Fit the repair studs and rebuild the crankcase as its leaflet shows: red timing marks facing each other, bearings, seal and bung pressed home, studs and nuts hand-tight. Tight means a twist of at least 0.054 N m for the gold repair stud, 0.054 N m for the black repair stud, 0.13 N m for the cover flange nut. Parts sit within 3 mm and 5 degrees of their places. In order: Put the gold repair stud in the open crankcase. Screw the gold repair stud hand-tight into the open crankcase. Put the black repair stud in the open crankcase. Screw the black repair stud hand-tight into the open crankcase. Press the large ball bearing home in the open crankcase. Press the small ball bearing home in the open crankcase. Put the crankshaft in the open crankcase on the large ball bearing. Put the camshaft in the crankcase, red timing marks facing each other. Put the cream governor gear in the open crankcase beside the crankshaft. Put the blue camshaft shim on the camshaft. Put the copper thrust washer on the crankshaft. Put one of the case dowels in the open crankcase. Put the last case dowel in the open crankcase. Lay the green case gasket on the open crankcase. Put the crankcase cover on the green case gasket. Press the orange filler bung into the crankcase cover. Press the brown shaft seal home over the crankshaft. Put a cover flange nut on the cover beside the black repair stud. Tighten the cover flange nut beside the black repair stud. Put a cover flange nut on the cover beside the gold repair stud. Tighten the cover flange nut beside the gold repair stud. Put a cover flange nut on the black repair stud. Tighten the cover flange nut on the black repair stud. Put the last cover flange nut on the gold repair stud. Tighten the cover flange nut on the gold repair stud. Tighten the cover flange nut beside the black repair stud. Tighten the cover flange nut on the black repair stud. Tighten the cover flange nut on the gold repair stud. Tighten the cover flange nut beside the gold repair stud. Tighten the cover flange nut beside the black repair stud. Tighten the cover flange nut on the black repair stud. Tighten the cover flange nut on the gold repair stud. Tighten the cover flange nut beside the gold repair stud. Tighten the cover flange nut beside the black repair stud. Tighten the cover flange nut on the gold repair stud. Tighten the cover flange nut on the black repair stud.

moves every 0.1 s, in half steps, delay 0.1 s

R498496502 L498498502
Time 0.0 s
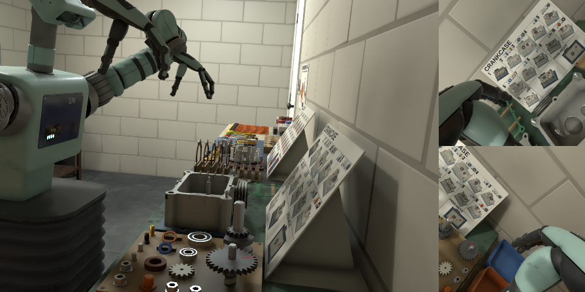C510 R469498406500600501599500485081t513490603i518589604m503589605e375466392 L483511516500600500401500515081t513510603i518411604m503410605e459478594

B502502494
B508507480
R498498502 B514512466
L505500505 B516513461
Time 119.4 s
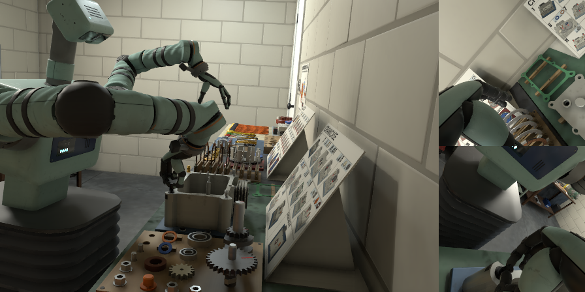C510 R477566477500600500433500575004t515525591i516545592m505537562e450514405 L496524589500600500401500511081t513510603i518411604m503410605e411496630

Rt501509496i501494495m500500497
R498498498500502500500t501509496i502492495
R498498498498538500500m500500497
R500498498498584500500t501506498i500493497m500500497
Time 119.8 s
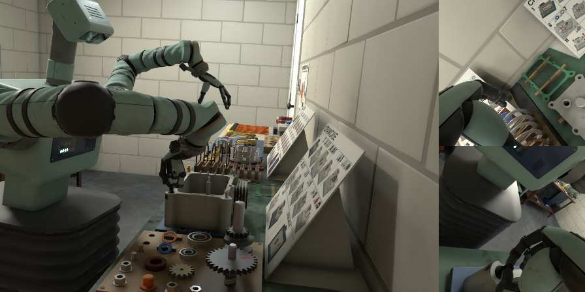C510 R477566477499600499437500578001t515528590i519545591m506537559e450514405 L496524589500600500401500511081t513510603i518411604m503410605e411496630

R500496496500606498500t501507497i497493496e446468444
R500496496502610498500t502508497i497493496m500500497
R500496498502602498500t502509496i499491494
R500498498502592500500m500500498e466418502
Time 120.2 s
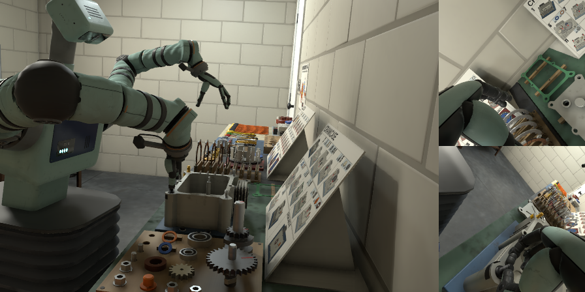C510 R478566477499600499510502599000t514528590i519545592m506537556e440507396 L496524589500600500401500511081t513510603i518411604m503410605e411496630

R498498498502584500500t503509496m500500498
R496498498500578500500
R496498498500576500500e498448534
R496498498502578498500
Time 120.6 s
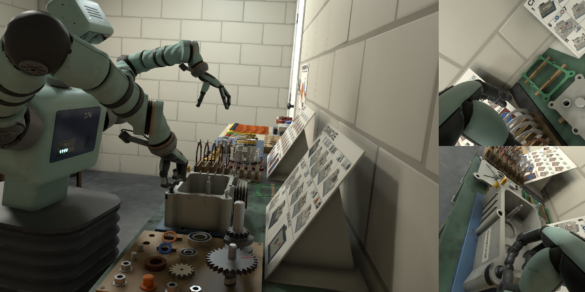C510 R478566476499600499567502574000t514528590i519544591m506537554e435490399 L496524589500600500401500511081t513510603i518411604m503410605e411496630

R496498498502592498500e523480541
R496496498500606500500
R494496500500610498500
R494496500498612498500e529442628
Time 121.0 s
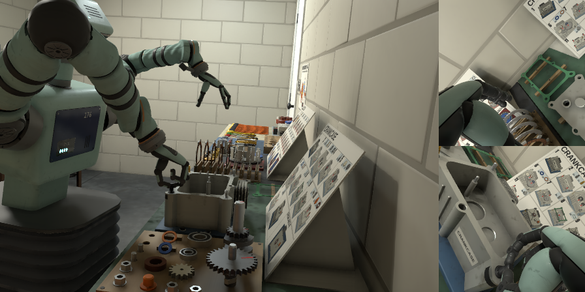C510 R478566475499600501599501511000t514528590i519544591m506537554e439483409 L496524588500600500401500511081t513510603i518411604m503410605e411496630

R496498500498612500500
R496498500498612498500
R496496500498612498500
R496496502498602500500t504510496m500501499e481470634
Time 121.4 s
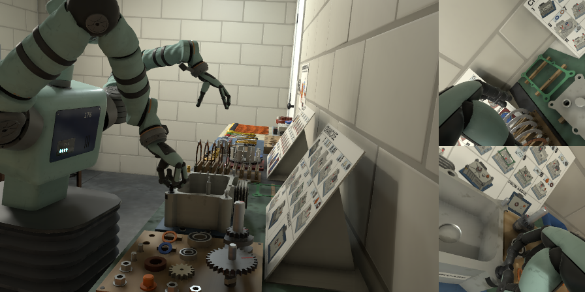C510 R477566475500600501573501432000t514528590i519544591m506537554e443472436 L496524589500600500401500511081t513510603i518411604m503410605e411496630

R498496502500562500500
R500496502500520498500
hold
hold
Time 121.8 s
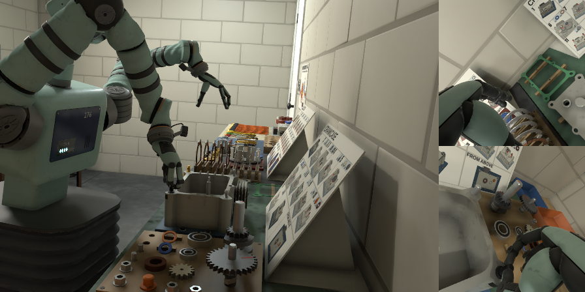C510 R477566475501600501543500410001t514528590i519545592m506538553e440468454 L496524589500600500401500511081t513510603i518411604m503410605e411496630

R498498500
Rt505509495i498491494
hold
hold
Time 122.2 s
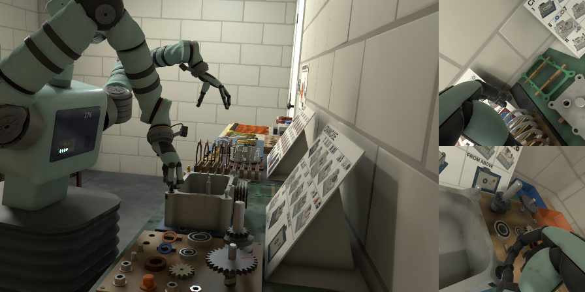C510 R477566475501600500543500410001t515528590i519545592m506538553e440468454 L496524589500600500401500511081t513510603i518411604m503410605e411496630

Rt503508497i499492495
R498498500500490500500t501503499i500497499
R500498500500452500500t499500500i501500500
R502498502500412500500t499499500i500501500
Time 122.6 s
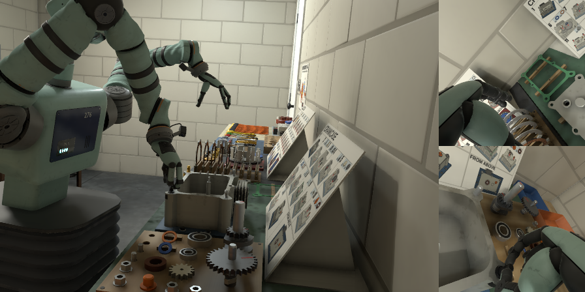C510 R477566475501600500551500414001t515528590i518545592m506538553e440468453 L496524589500600500401500511081t513510603i518411604m503410605e411496630

R502498500500394502500t499498500i500502500
R500498498502390502500t500497500i500503500
R498498498502388500500t500495500i500508500m500499502
R498498500502388498500i499507500m500500505
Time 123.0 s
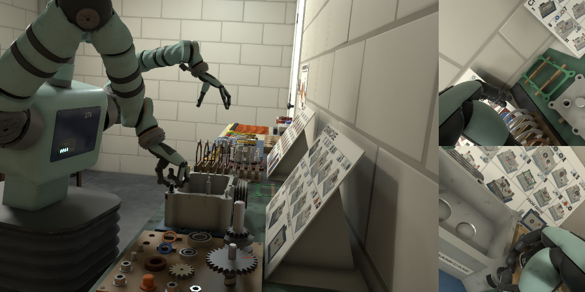C510 R478566476499600500597501477005t515525590i519548592m506538553e440471432 L496524589500600500401500511081t513510603i518411604m503410605e411496630

R498498502502388500500t500499500i498505500m500500505
R498498500502394500500t500502500i498502500m500500505e470536418
R498496500502420500500i497501499m500500504
R498496500502446500500t500502500m500499504e486486499
